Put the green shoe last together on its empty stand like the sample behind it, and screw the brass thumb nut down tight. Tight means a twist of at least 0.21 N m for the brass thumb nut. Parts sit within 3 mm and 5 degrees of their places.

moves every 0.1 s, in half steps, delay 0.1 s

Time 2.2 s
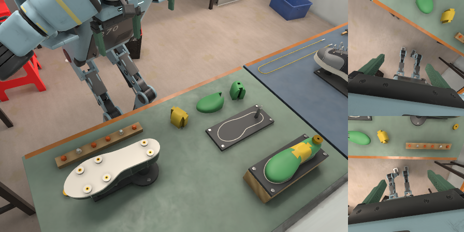C552 R466607393500600500429500429110e408587358 L513607457500600500429500430110e564588502

hold
B501502500
B505506500
B509511500
B514517500
B518523500
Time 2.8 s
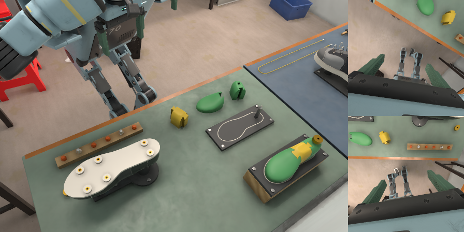C552 R470606394500600500429500429110e411587358 L517606458500600500429500430110e567588503

B522527500
B524531500
B526534501
B528535501
B529536500
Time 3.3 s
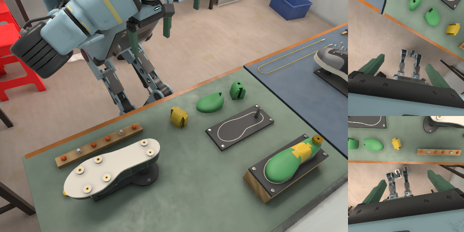C552 R491607396500600500429500429110e430587360 L537606460500600500429500429110e586588505

B529536500
B528536500
B527534500
B524530500
B521526501
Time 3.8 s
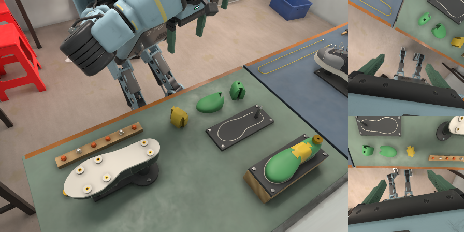C552 R515606399500600499429499429110e454587363 L562607463500600500429500429110e610588508

B518522501
B514517500
B509512500
B505506500
hold
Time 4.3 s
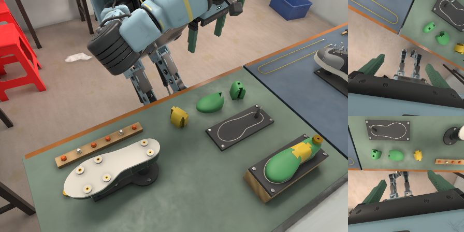C552 R527607400500600500429499429110e468587365 L574607464500600500429500429110e624588510

hold
hold
hold
R504502502
R514514504500506500500e502494502
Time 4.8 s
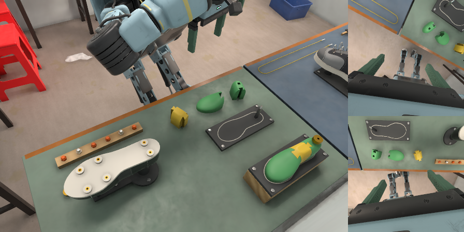C552 R527606400500600500429500429110e469587365 L574607464500600500429500429110e624588509

R526532511500512500494e504484506
R545554521500518500500e516478510
R561572530500524500493e538492509
R569580532500526500500e556508507
R569582530500528498496
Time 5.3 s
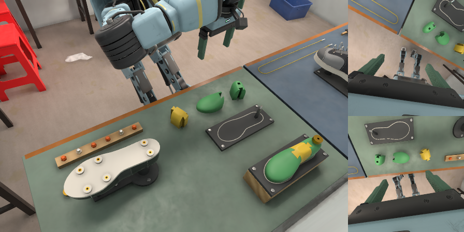C552 R538619405499600499419499441101e473585366 L574607464500600500429500429110e624588509

R569582530500528498500
R569582534500528498496
R569582534500528500500
R567584532500528500496
R567586530500528498500e565532524
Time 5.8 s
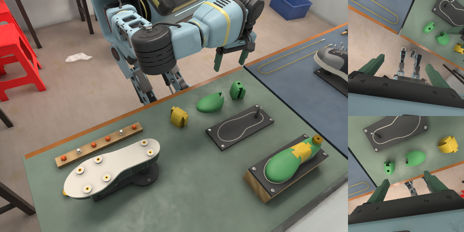C552 R556641414499600499407499463089e492591370 L574607464500600500429500429110e624588509

R567586528500528498497e563530528
R565578528500526498500e561534530
R557570527500522498500
R536556517500514498500
R516542506
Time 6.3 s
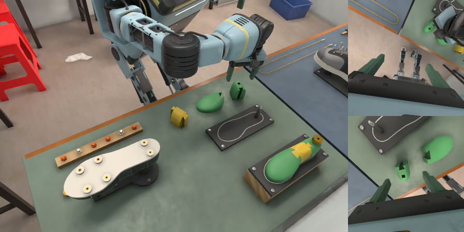C552 R573662421499600499401499485086e508600377 L574607464500600500429500429110e624588510

R504524500500502498500
R500512500
hold
hold
hold
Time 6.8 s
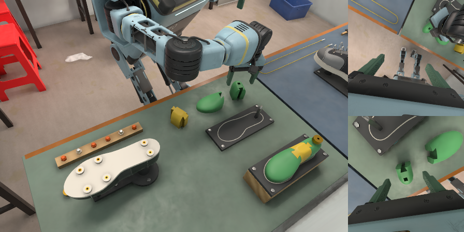C552 R573667421500600499401500487086e510604378 L574607464500600500429500429110e624588510

R502516500500498500493
R502534500500498500484
R502554500
R504562498500498500500
R502554500
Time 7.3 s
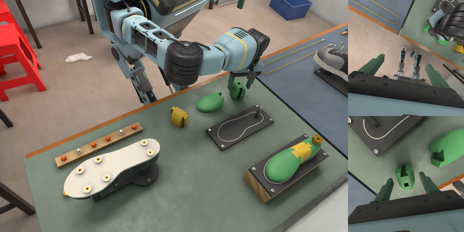C552 R574673421500600499401500486070e511608378 L574607464500600500429500429110e624588510

R500536500
R500520500
R502510498500500500503
R500504498
R500502500500500500495
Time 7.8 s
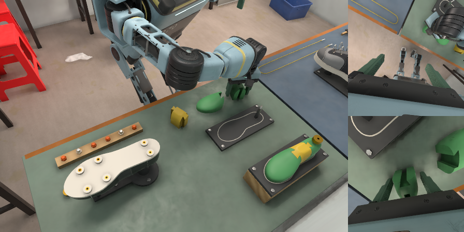C552 R574682421500600499401499485073e512613378 L574606464500600500429500429110e624588510

R500500500500500500471
hold
hold
hold
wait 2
R500482500
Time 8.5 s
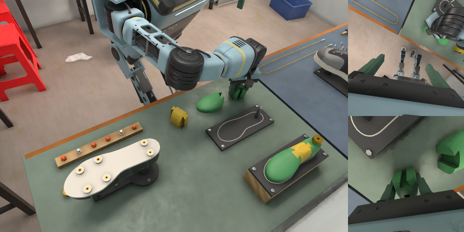C552 R574683421499600500401499485048e512613378 L574607464500600500429500429110e624588510

R502464496500506500500
R509452480500522500500
R513450460500540500500
R518450438500562500500e486468492
R522452425500580500500e484468492
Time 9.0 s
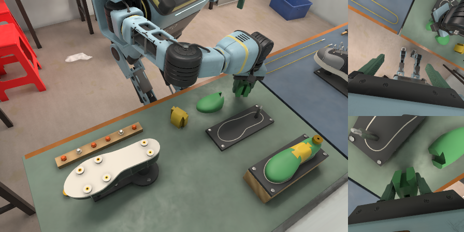C552 R576672415499600500400499506048e510609377 L574607464500600500429500429110e624588510

R526450419500590500500
R528450419500590500500
R524454429498580500500
R522462441498570500500
R517474454498554498500
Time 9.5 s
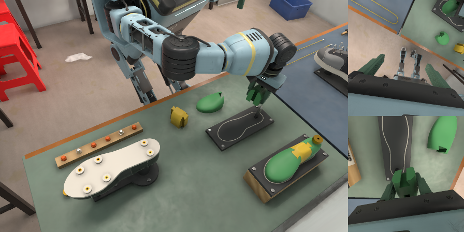C552 R583660394499600500433499575048e508602376 L574607464500600500429500429110e624588510

R511488466500538498500
R505504480500522500500
R502516492
R502518500500502500500
R502512500
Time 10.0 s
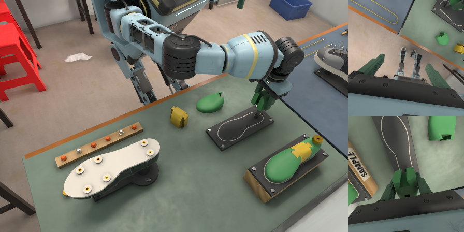C552 R585660388499600500454499589048e509601377 L574607464500600500429500429110e624588510

hold
hold
hold
R500500500500496500500
R502504498500494500500
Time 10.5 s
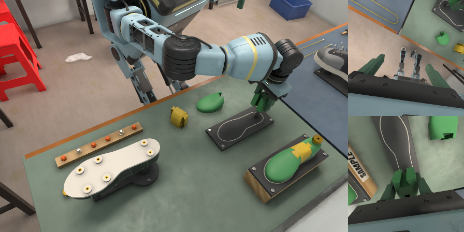C552 R585661388500600500454499589048e509602377 L574607464500600500429500429110e624588510

R502512498
R502518500
R500520502
R500520502
R500522500
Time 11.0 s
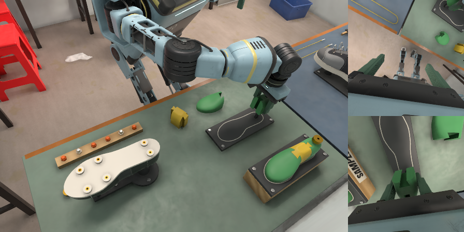C552 R586665388499600500452499588048e509604377 L574607464500600500429500429110e624588510

R500524500
R500532500
R500542500
R500544500
R500538502
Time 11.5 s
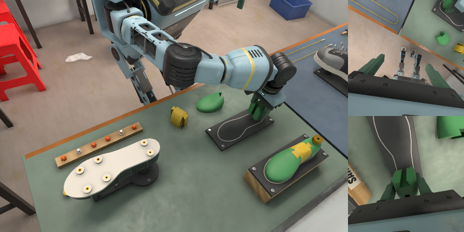C552 R586674388499600501452499588048e510609377 L574607464500600500429500429110e624588510

R500528500
R500518500e504500502
R500510500e504496502
R500506500500500500520
hold
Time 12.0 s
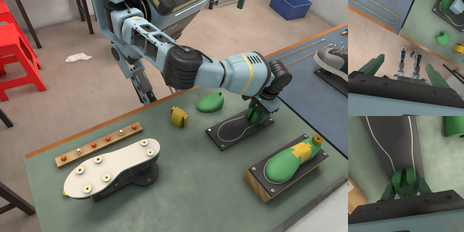C552 R586680388499600500452499588048e510611377 L574607464500600500429500429110e624588510

hold
hold
hold
hold
hold
hold
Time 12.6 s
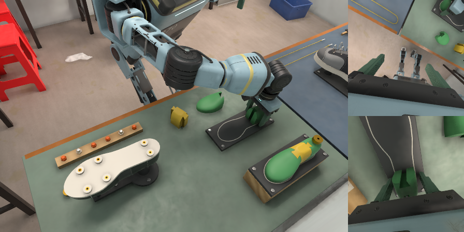C552 R585680388499600500452499588068e510611377 L574607464500600500429500429110e624588510

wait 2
R500478500
R498456502500500500505
R496436504
R486432508500502500506
R457448519500508500500
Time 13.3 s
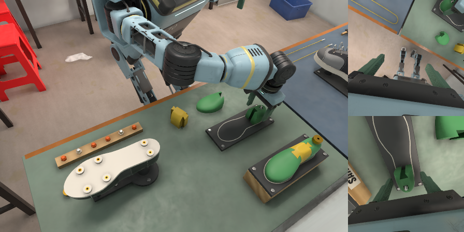C552 R585670389500600500452499588079e509607377 L574607464500600500429500429110e624588510

R425474532500516500510
R407490538500518500500
R401494539500520500511
R401496541500520502500
R403496542502520502507e439484478
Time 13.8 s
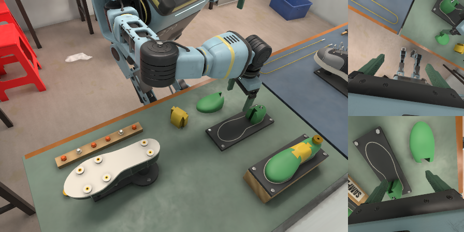C552 R566664396500600500464500593100e494601369 L574607464500600500429500429110e624588510

R411500540502518502500e440486480
R425506532502514502500e454492487
R453518519500508502500e474504491
R478526507500504500500
R492522502
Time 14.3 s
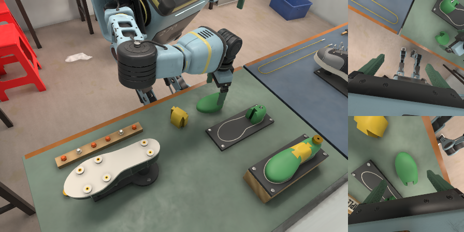C552 R546665405500600500477500597107e481599364 L574607464500600500429500429110e624588510

R498512500
R500504502
hold
hold
hold
R502516500500500500495
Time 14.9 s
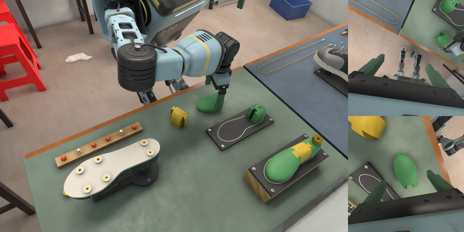C552 R545668405500600500478500598107e481600364 L574606464500600500429500429110e624588509

R502534500500498500487
R502552500
R500558502500498500500
R500550502
R500532502
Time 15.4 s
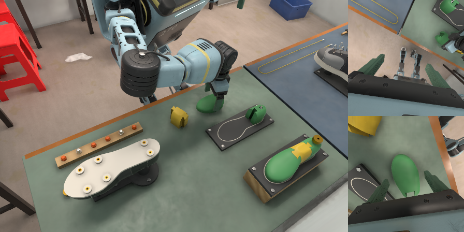C552 R545678406500600500477500597094e482606363 L574607464500600500429500429110e624588509

R500518500500500500500
R498510500500500500503
hold
hold
R500500500500500500495
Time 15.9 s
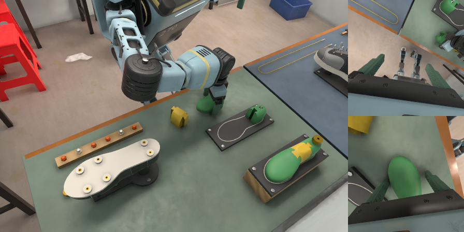C552 R545683406500600500477500597097e483609363 L574607464500600500429500429110e624588509

R500500500500500500470
hold
hold
hold
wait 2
R500484498
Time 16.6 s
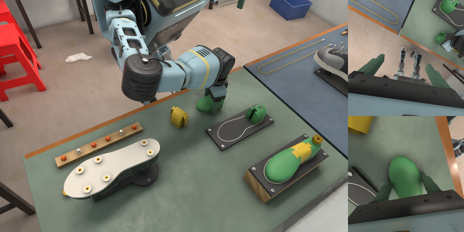C552 R545683406500600500477500597073e483609363 L574607464500600500429500429110e624588509

R504466494500498500500e498474502
R513460474500492500500
R525464449500486500500
R534476427500482500500
R542486415500478500500
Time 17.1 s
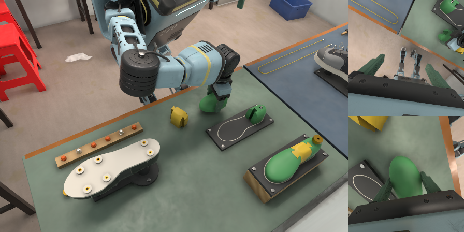C552 R546677402500600500473500596073e481605363 L574606464500600500429500429110e624588510

R546492411500478500500
R548494415500478500500
R542498429498480500500
R531504445498484500500e520500507
R517512466
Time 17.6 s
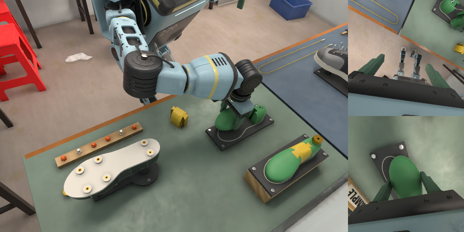C552 R559674378499600501453499588073e484606364 L574607464500600500429500429110e624588510

R506518484500496498500
R502518496
R500510498
R500504500
hold
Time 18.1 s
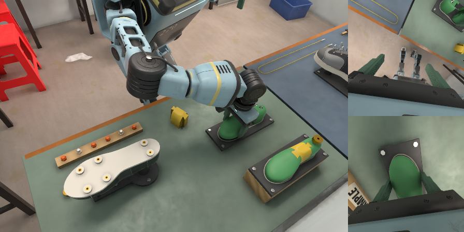C552 R561678374500600500449499586073e486608364 L574607464500600500429500429110e624588510

hold
R498504500
R498508500
R498510498500502500500
R500506498
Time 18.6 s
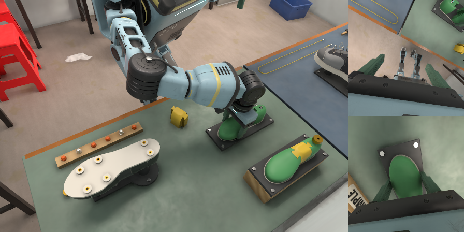C552 R561679373500600500449499586073e486609364 L574607464500600500429500429110e624588510

R500504500
R500504500500500500520
hold
hold
hold
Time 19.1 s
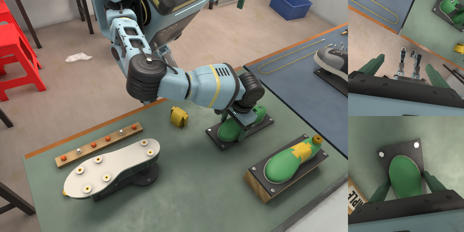C552 R561680373500600500450500587093e486609364 L574607464500600500429500429110e624588510

hold
hold
R498478502500498500500
R496456504500494500500
R482442506500478500500
R462446507500456500503
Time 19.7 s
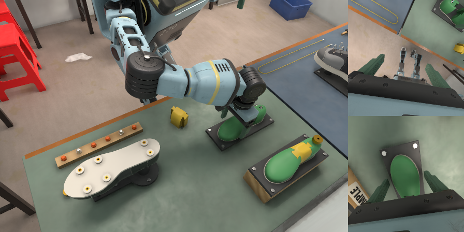C552 R560674374500600500446500584093e485607364 L574607464500600500429500429110e624588510

R436462510500428500500
R418480518500408500495e424490484
R407486522500398502500e414494488
R407486524500396502500e414498492
R407486522500394500500e412498498
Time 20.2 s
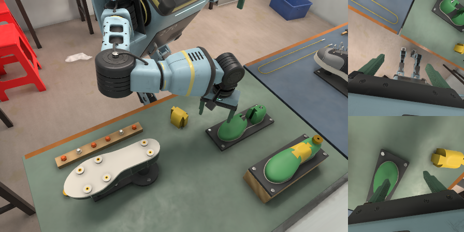C552 R541666378500600499403500525089e468603361 L574607464500600500429500429110e624588510

R405488520500396502497e412500502
R407490522500400502507e412506506
R415490522502406502500e422508510
R432496518502422502500e434510510
R448500513500440502500e454504511
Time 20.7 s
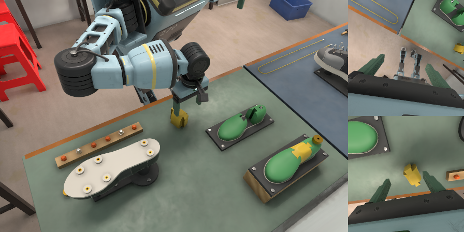C552 R517663384500600499421500438086e445604362 L574607464500600500429500429110e624588510

R470512507500466502500e472506505
R486524506500486502500
R496522502
R498512500
R500504500500500500500
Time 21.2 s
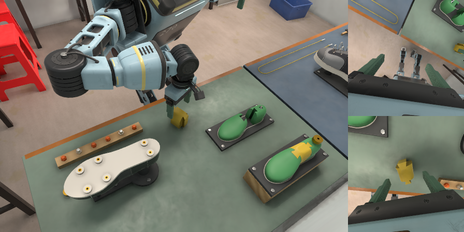C552 R511667385500600499437499422086e438606363 L574607464500600500429500429110e624588510

hold
hold
R500516500500500500492
R500534500500498500483
R500552500
R500558500
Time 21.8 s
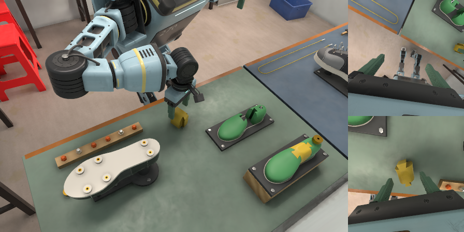C552 R511669385500600499437499422071e438608363 L574607464500600500429500429110e624588510

R500550502
R500534502
R500520500
R500510498500500500503
hold
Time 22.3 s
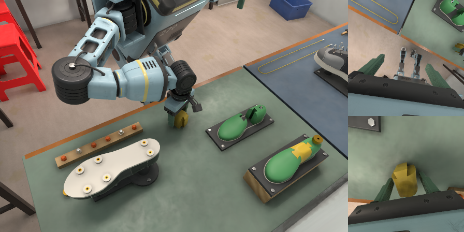C552 R511682386500600499438499422069e439612362 L574607464500600500429500429110e624588510

R500502500500500500495
R500500500500500500471
hold
hold
hold
